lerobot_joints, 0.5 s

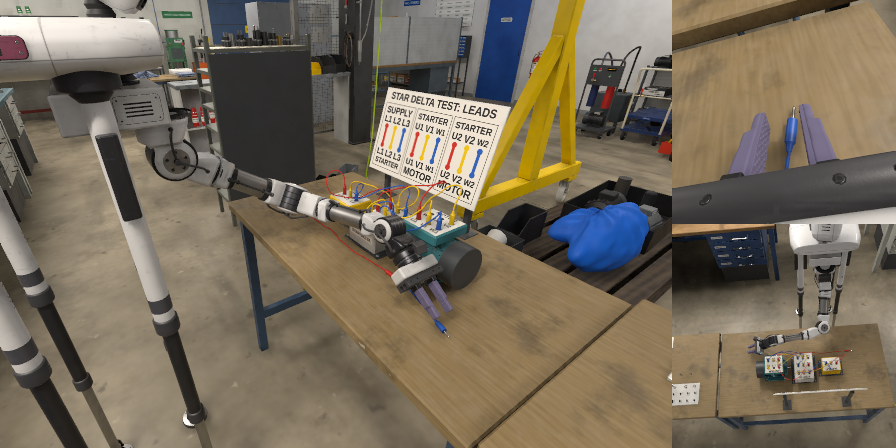R joints -1 58 79 86 -68 -42 -166, 639 -566 50, 1 -83 -56, -100 0 0, 30. Torso joints 676. Base. Camera 96 -963 610, 49 74 -47, 83 -55 -1
{"j1.pos": -0.6, "j2.pos": 57.9, "j3.pos": 79.3, "j4.pos": 86.2, "j5.pos": -68.4, "j6.pos": -42.0, "j7.pos": -166.1, "grip.pos": 28, "t1.pos": 676.3, "forward.pos": 0.0, "left.pos": 0.0, "turn_left.pos": 0.0}

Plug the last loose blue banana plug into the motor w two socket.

{"j1.pos": -0.6, "j2.pos": 55.6, "j3.pos": 80.4, "j4.pos": 83.9, "j5.pos": -68.5, "j6.pos": -39.8, "j7.pos": -163.0, "grip.pos": 24, "t1.pos": 676.6, "forward.pos": 0.0, "left.pos": 0.0, "turn_left.pos": 0.0}
